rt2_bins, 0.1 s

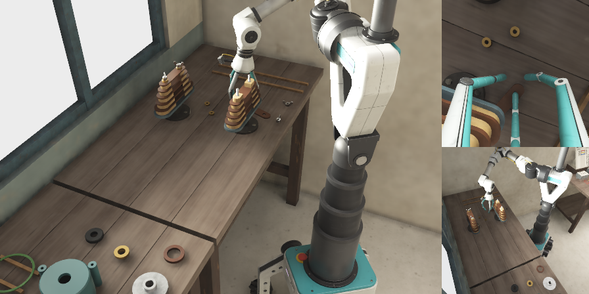R 240 -522 20, 13 -3 -99, -69 -72 -7, 48, tips 0 -30 199, 26 15 199, -26 15 199. Base. Camera 546 1008 1051, -12 -77 -63, -98 17 -3

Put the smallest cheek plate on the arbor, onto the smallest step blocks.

0 128 128 126 128 128 128 185 128 128 128 128 128 128 128 128 128 128 128 128
